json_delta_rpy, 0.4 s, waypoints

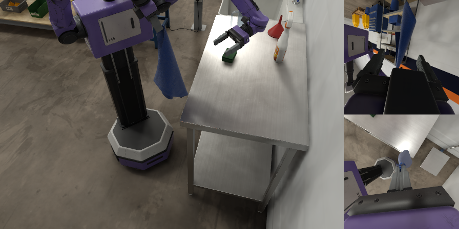R 468 50 1378, 4 34 -94, 100 -9 1, 3. L 470 362 1162, -3 -95 -31, 100 -4 0, 85. Camera 1306 -314 1951, -58 27 -77, 48 88 -5

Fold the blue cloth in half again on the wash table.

{"right": {"position": {"x": 0.0, "y": -0.1, "z": 0.2}, "rotation": {"roll": 0.0, "pitch": -0.2, "yaw": 0.0}, "grip": 0.00}, "left": {"position": {"x": -0.1, "y": 0.0, "z": 0.0}}}
